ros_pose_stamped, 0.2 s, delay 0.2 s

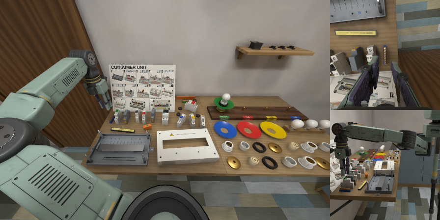R 712 332 124, 0 0 -100, 12 99 0, 26. Base. Head 0 42. Camera 240 0 516, 74 0 -67, 0 -100 0
pose: {position: {x: 0.7123, y: 0.3323, z: 0.1244}, orientation: {x: 0.060, y: 0.998, z: -0.001, w: 0.000}}
gripper: {position: 0.0263}
base: {forward: 0.0000, left: 0.0000, turn_left: 0.000}
head: {pan: 0.001, tilt: 0.734}

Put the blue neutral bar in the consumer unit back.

pose: {position: {x: 0.7151, y: 0.3333, z: 0.1006}, orientation: {x: 0.054, y: 0.999, z: -0.001, w: 0.000}}
gripper: {position: 0.0163}
base: {forward: -0.0001, left: -0.0001, turn_left: 0.000}
